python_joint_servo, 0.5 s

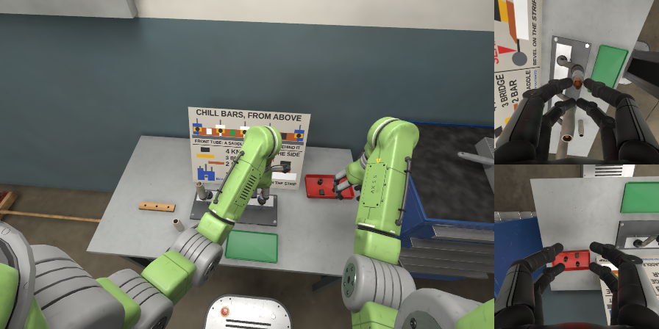R joints 12 -23 82 54 119 149 16, 464 -281 1041, 0 0 -100, -1 100 0, 39, tips 18 -27 146, 18 28 146, -18 28 147, -18 -27 146. L joints -27 6 32 78 113 155 149, 475 0 984, 0 0 -100, -99 -16 0, 15, tips 18 18 147, 18 -13 147, -18 -8 147, -18 7 147. Torso joints 830. Base. Head 5 55. Camera 106 5 1666, 57 5 -82, 9 -100 0
right.servo_j([0.215, -0.408, 1.439, 0.946, 2.072, 2.607, 0.280])
right.gripper.move(0.039)
right.move_thumb(0.018, -0.027, 0.146)
right.move_index(0.018, 0.028, 0.146)
right.move_middle(-0.018, 0.028, 0.147)
right.move_ring(-0.018, -0.027, 0.146)
left.servo_j([-0.466, 0.105, 0.553, 1.357, 1.980, 2.710, 2.607])
left.gripper.move(0.015)
left.move_thumb(0.018, 0.018, 0.147)
left.move_index(0.018, -0.013, 0.147)
left.move_middle(-0.018, -0.008, 0.147)
left.move_ring(-0.018, 0.007, 0.147)
torso.move(0.830)
base.move(0.000, 0.000, 0.000)
head.move(0.086, 0.959)

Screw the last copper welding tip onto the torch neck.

right.servo_j([0.215, -0.409, 1.440, 0.946, 2.072, 2.607, 0.280])
right.move_thumb(0.018, -0.026, 0.146)
right.move_ring(-0.018, -0.028, 0.146)
left.servo_j([-0.467, 0.104, 0.553, 1.358, 1.979, 2.710, 2.607])
left.gripper.move(0.000)
left.move_thumb(0.018, 0.003, 0.141)
left.move_index(0.018, 0.006, 0.138)
left.move_middle(-0.018, 0.010, 0.137)
left.move_ring(-0.018, -0.012, 0.137)
head.move(0.087, 0.959)
